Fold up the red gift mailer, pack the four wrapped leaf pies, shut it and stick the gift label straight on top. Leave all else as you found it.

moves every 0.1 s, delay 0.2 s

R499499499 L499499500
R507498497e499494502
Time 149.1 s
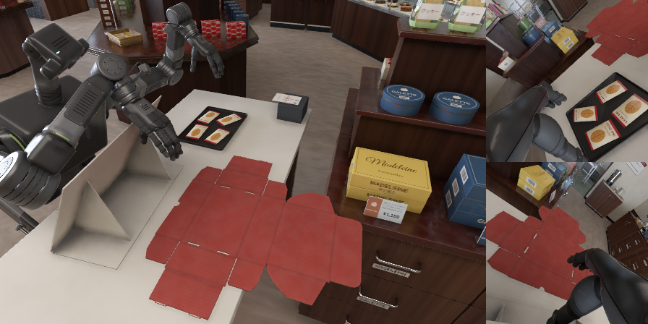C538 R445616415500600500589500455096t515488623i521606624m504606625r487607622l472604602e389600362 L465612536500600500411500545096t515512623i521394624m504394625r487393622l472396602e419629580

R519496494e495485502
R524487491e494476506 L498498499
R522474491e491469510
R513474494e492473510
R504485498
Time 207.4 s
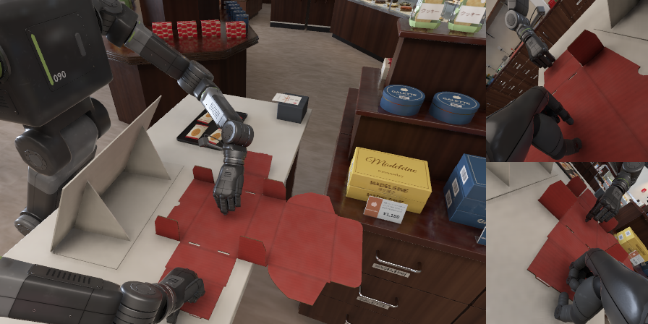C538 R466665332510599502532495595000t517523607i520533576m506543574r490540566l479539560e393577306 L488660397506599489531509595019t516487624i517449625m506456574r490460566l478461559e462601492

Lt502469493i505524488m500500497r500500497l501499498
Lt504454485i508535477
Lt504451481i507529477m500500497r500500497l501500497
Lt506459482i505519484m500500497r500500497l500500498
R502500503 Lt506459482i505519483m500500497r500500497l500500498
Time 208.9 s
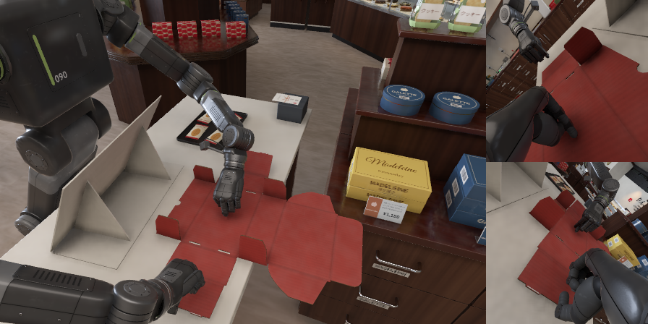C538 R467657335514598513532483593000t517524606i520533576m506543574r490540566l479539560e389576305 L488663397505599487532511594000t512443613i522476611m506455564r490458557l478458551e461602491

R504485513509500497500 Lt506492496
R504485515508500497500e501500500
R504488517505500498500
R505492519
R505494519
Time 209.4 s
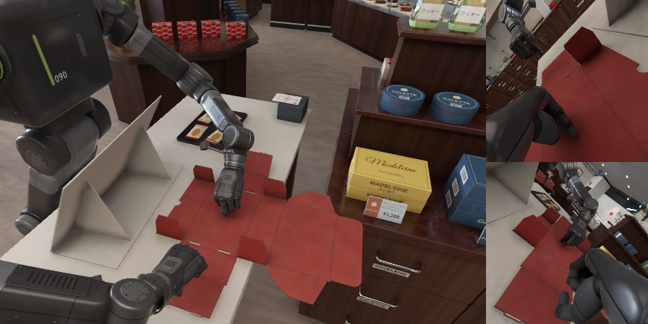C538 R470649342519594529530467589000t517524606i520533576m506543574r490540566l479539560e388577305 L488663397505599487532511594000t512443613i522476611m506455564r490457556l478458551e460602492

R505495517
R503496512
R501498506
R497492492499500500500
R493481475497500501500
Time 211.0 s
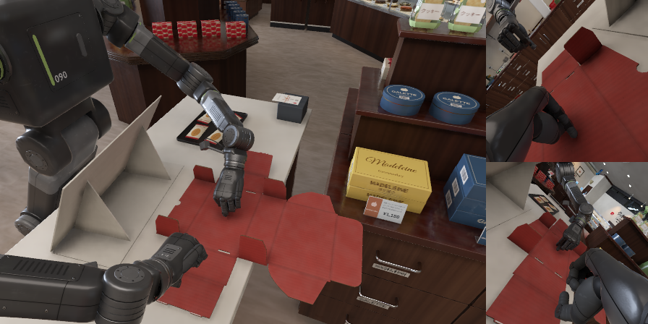C538 R470641341518595527530469590000t517524606i520533576m506543574r490540566l479539560e386573302 L488663397505599487532511594000t513442612i522476611m506454564r490457556l478458551e460602492

R497513495495500502500e504498501 L499491501t504495498i501504497m500501500r500500501l500500501
R494525489491500503500e506501502 L500484501t501508505i497486508m500502504r500502503l501502503
R493531485489500503500e506502502 L501484502t501521510i494469513m500502508r500502506l501503505
R492532484489500503500 L501490503t502526510i494466512m500501505l500501504
R494531483488500503500 L501493503i495469509m500500506l500501503
R494529484489500504500 L501494503t505518506m500500504r500500502
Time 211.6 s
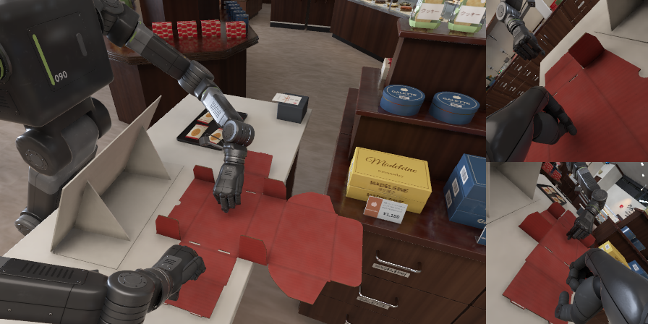C538 R468650336514598517531480593000t517524606i520533576m506543574r490540566l479539560e388573303 L488659397505599487532511594000t510448617i520467616m506456568r490459559l479460554e462601493

R497517490493500502500 L501494503t504508502m500500502r500500502l500500502
R499505497 L501494503t502503501m500500501r500500502l500500502
R499499501499500500500 Lr500500502
Lr500500502l501500502
hold
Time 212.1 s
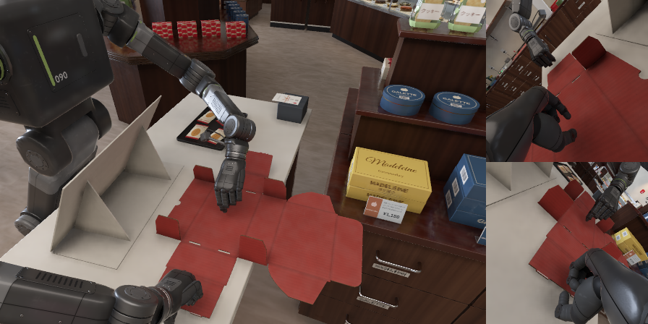C538 R466662329510599503532494595000t517524606i520533576m506543574r490540566l479539560e390575305 L489656398505599487532511594009t514470624i515436625m506456574r490460564l478461558e462600495

L499499501
hold
hold
L498499502
L497498503
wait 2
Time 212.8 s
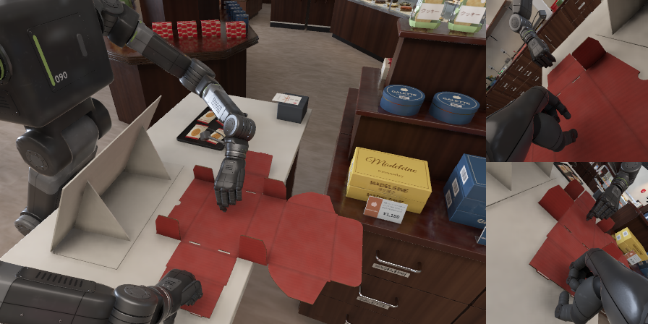C538 R465662329510599502532495595000t517524606i520533576m506543574r490540566l479539560e390575305 L489655398505599487532511594010t515471625i515436625m506456574r490459566l479461560e462600495

L499499502
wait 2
R500505502 L500504501
R501514502 L499511501
R501513503 L499515501
R501506503 L500515500
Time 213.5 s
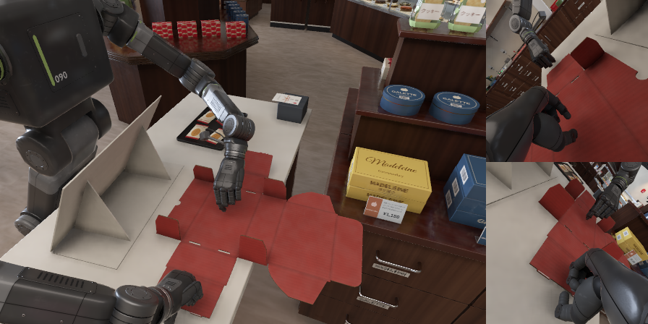C538 R466663330510599503532494595000t517524606i520533576m506543574r490540566l479539560e391576305 L488657399505599487532511594010t515471625i515436625m506456574r490459566l479461560e462600495

R501501505 L500510500
R502501508 L499509502
R503501509
R503501509
R502501507 L499509501
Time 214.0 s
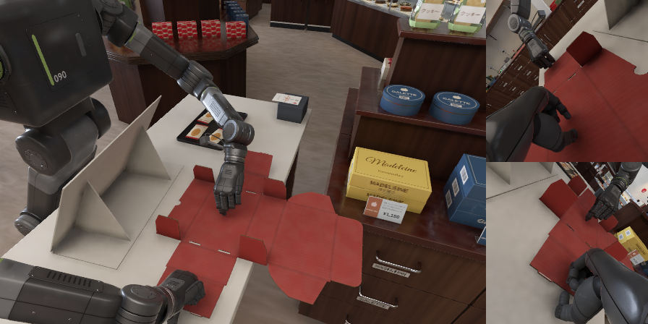C538 R466666332510599502532495595000t517524606i520533576m506543574r490540566l479539560e393578307 L489660399506599487532511594009t515471624i515436625m506456574r490459566l479461560e461602494

hold
hold
R501499505 Lt499499500
R501497506
R502495505
R502493504
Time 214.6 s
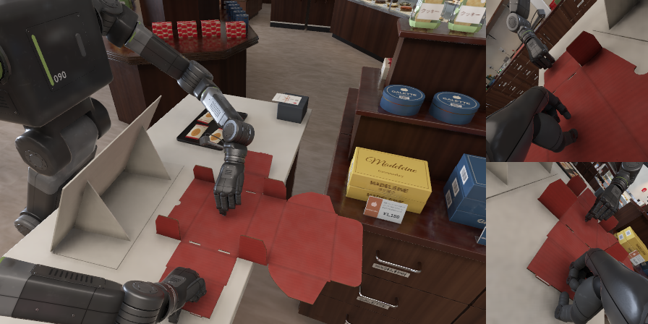C538 R467666333510599502532495595000t516523607i520533576m506543574r490540566l479539560e393578307 L489660399506599487532510594010t515471624i515436625m506456574r490459566l479461560e461601494

R502491504502500499500
R502489504504500499500
R501486505506499498500e497495497
R502483506507499498500
R503481509509500497500 Lt499498500
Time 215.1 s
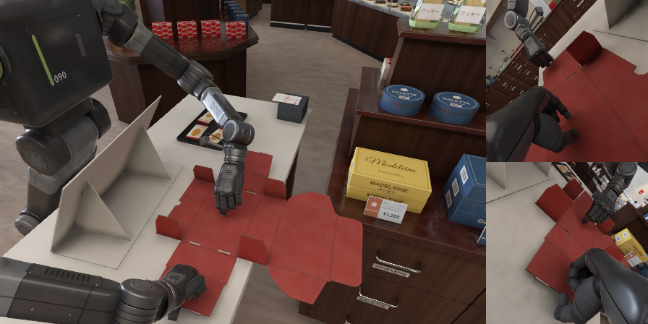C538 R467662333511599504532492594001t517522608i520533576m506543574r490540566l479539560e392577306 L489660399506599487532510594010t515471624i515436625m506456574r490459566l479461560e461601494

R503480512511500497500
R504482514511499497500
R505484515510499497500
R505486517509500497500 Lt499498500
R506488520508500498500
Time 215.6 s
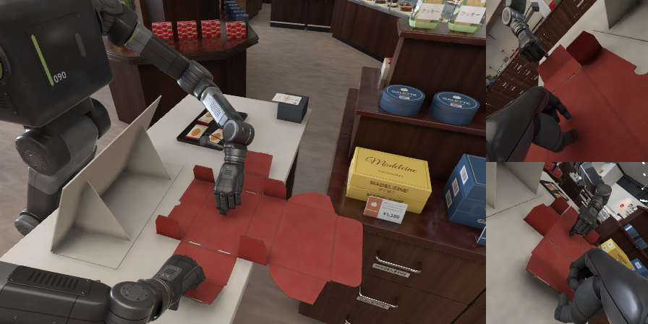C538 R468653336516597520531476592001t517522607i520533576m506543574r490540566l479539560e389576304 L489660399506599487532510594010t515471624i515436625m506456574r490459566l479461560e461601494

R506492522 Lt499498501
R506496523
R506499522
R506501519
R504502512
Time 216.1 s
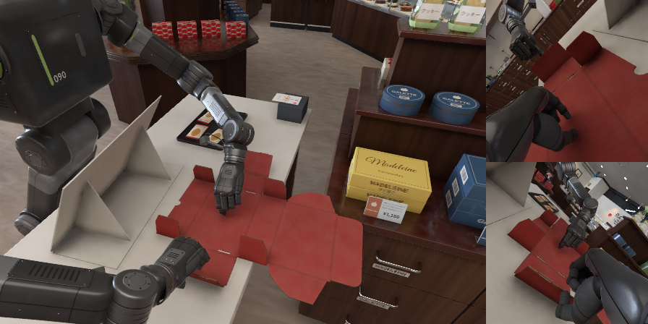C538 R471647345519594529530466589000t516525604i520533576m506543574r490540566l479539560e389577305 L488660399506599487531510594009t515470625i515436625m506456574r490459566l479461560e461601494

R500501503
R495492486499500501500e494489494
R492482472497500501500 Lt499500499
R494483477 Lt498500499
hold
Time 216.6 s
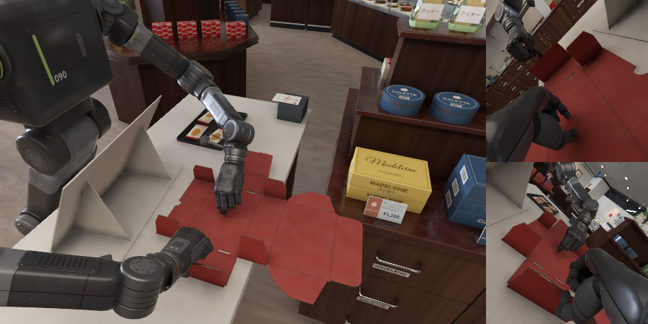C538 R471645348518594528530467590000t516525606i520533576m506543574r490540566l479539560e390576304 L489660399506599487531510594008t515470625i515436625m506456574r490459566l479461560e461601494

Lt498500500
hold
hold
hold
R502500499
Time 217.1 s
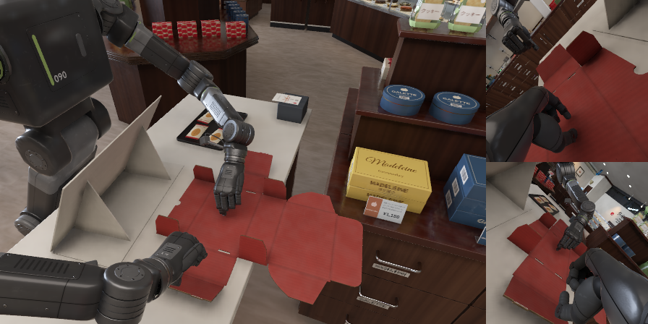C538 R470641342518595527530469590000t517525606i520533576m506543574r490540566l479539560e387572303 L489660399506599487532510594009t515470624i515436625m506456574r490459566l479461560e461601494

hold
R502500499
hold
hold
Lt499500501
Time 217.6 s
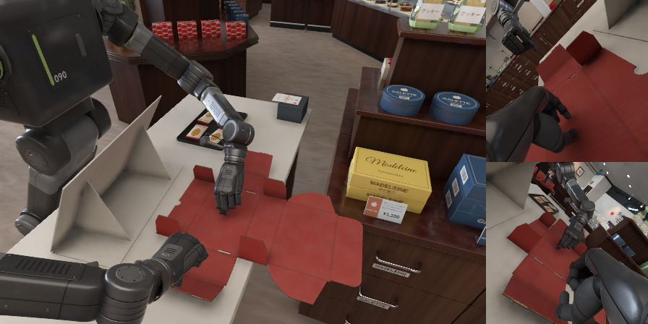C538 R470641341518595527530469590000t517525606i520533576m506543574r490540566l479539560e387572303 L489660399506599487532510594009t515471624i515436625m506456574r490459566l479461560e461601494

Rt501499501i500500503
Rt501495508i500504523
Rt501483516i500529546 Lt498500501
Rt501472515i500561542
Rt498471508i496565519
Rt498482501i495541500
Rt497491499
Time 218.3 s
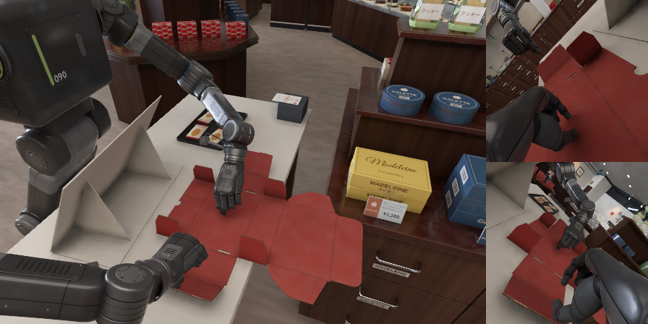C538 R470641341518595527530469590032t518507622i520564624m506543574r490540566l479539560e387573303 L488660399506599487532510594009t515471625i515436625m506456574r490459566l479461560e461601494

hold
hold
Ri500501500
R496499509499500502500t500505501i499495501 Lt499500499
R487497525497499505500t500510501i499489501
R479495539495499507500t500514501i500487501
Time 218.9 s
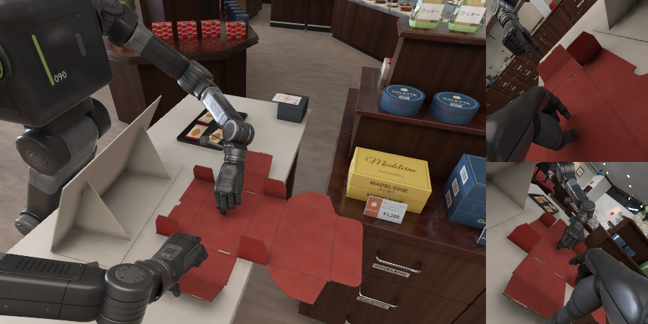C538 R470641341518595527530469590071t515488623i515605624m506543574r490540566l479539560e387572303 L488660399506599487532510594009t515471625i515436625m506456574r490459566l479461560e461601494

R476495545494499508500t500513500i500488500
R476495546495499509500t500513500i500488500e505487498 Lt498500500
R476495545495498509500t500513500i500488500e511487500 Lt498500501
R476495544495498509500t500513500i500488500e515489502
R476497545495499509500t501511499i501491499m500500499r500500499l500500499e517491503
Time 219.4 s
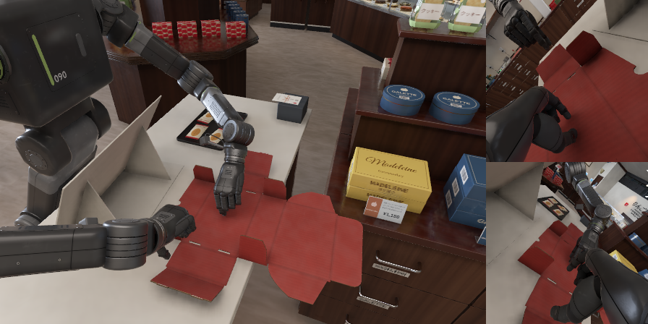C538 R459639360506598519532480593043t515506624i515586625m506543574r490540566l479539560e386567301 L489660399506599487532510594009t515471624i515436625m506456574r490459566l479461560e461601494

R480503537496499507500t500498500i500499500m500501500r501500500l500501500
R489513520t500501500i500499500m500501500r501500500
R497521505t500511499i501488498m500500499r500500499l501500499
R500523500t500501500i500499500m500499500r499500500l501500500
R501519500t500499501
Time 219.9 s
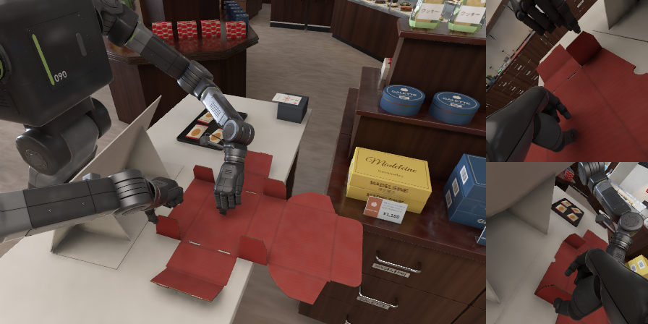C538 R449641379493599511531491595028t515516624i515575625m506544574r491540566l478539560e394565303 L489660399506599487532511594009t515470624i515436625m506456574r490459566l479461560e461601494

R501510500t500496501m500500501
Rt500499500
hold
hold
Rt500505500i500496500
hold
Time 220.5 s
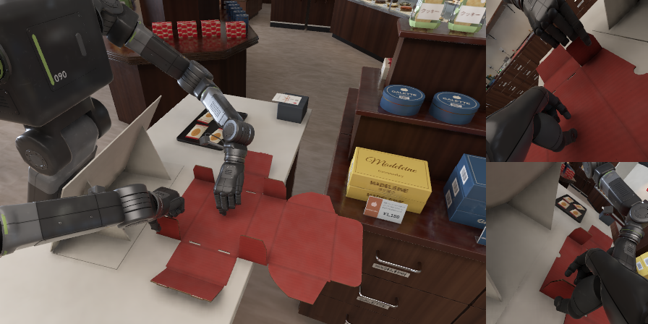C538 R448648379493599512531491595025t515519624i515574625m506543574r490540566l479539560e395569304 L488660399506599487532510594009t515470624i515436625m506456574r490459566l479461560e461601494

Rt500505500i500496500 Lt499501501
Rt500504500i500496500
Rt500504500i500496500
Rt500504500i500496500
Rt500504500i500496500 Lt499501500
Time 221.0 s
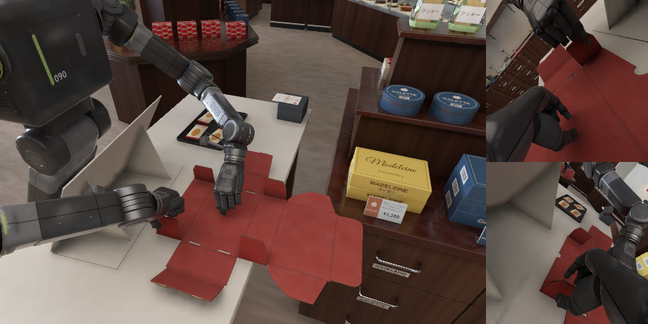C538 R448648379493599512531491595015t515526624i515569625m506543574r490540566l479539560e395569304 L488660399506599487531510594009t515470625i515436625m506456574r490459566l479461560e461601494

Rt500504500i500496500
Rt500504500i500495500
Rt500504500i500495500
Rt499504500i500495500
Rt499504500i500495500
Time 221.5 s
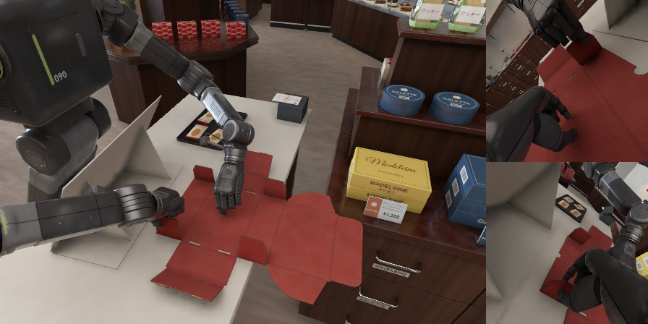C538 R448648379493599512531491595006t516532624i516562625m506543574r490540566l479539560e395569304 L489660399506599487532510594009t515471624i515436625m506456574r490459566l479461560e461601494

Rt500504500i501495500
Rt500505500i501495500
Rt500505500i501495500
Rt500505500i500495500
Rt500502499i500497499
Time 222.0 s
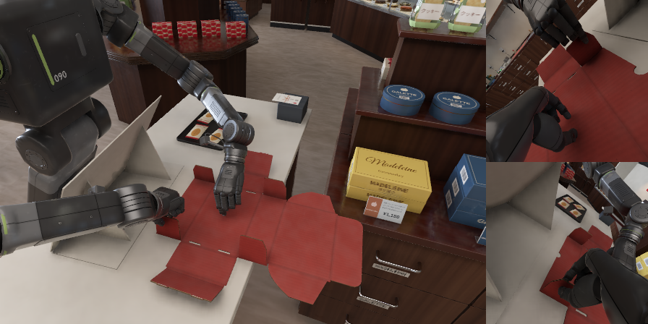C538 R448648379493599512531491595000t515539625i517555626m506543574r490540566l479539560e395569304 L489660399506599487532510594009t515471624i515436625m506456574r490459566l479461560e461601494

Rt501506498i501492497m500500498r500500499l500500499
Rt501512495i502490495m500500497r500500497l500500497
Rt501515494m500500497
Rt501514495m500500497r500500497l501500497
Rt501511496i502490496m500500497r500500497
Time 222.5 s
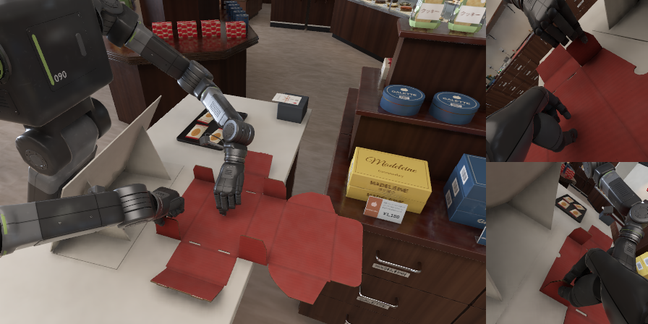C538 R448648379493599512531491595000t515539624i517552626m506544572r490540564l479539558e395569304 L489660399506599487532510594009t515471624i515436625m506456574r490459566l479461560e461601494

Rm500500497l501501498
R503497500t501510497m500500497r500500497l500500498
R508493498500500499500
R513490497499500498500m500500497r500501497l500500498
R515490495499501498500
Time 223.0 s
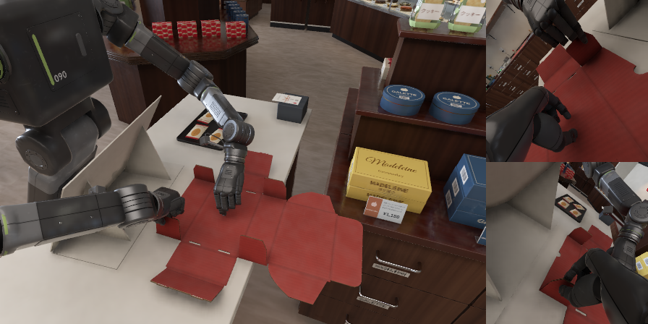C538 R449648379493599512531491595000t515540624i517553625m506544567r490540560l479540554e395569304 L489660399506599487532510594009t515471624i515436625m506456574r490459566l479461560e461601494

R517491495499501498500m500500497r500501498l500501498e506494501
R517492495500500497500e507495502
R518491496500500497500e507496502 L498508503500500501500t502504501
R518493496499500497500m500501499r500502499l500501499e507500503
R519496497e507502504 Lt505506502
